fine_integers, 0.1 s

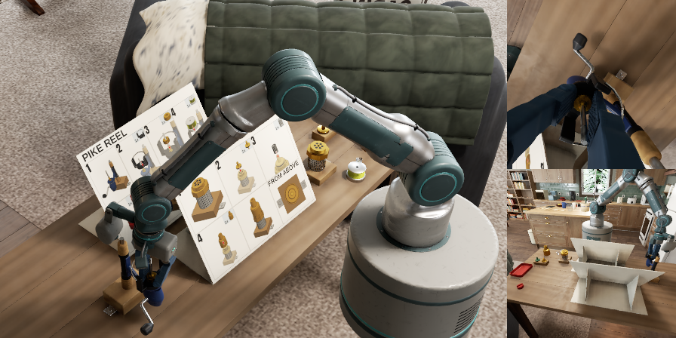R 387 516 145, 10 4 -99, 92 38 11, 22. Base. Camera -522 1134 1410, 52 -55 -66, -70 -71 3
38716,51570,14492,17107,25545,1424,2192,0,0,0

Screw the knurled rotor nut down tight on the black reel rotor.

38833,51384,14433,19120,23988,1312,926,5,-2,-1
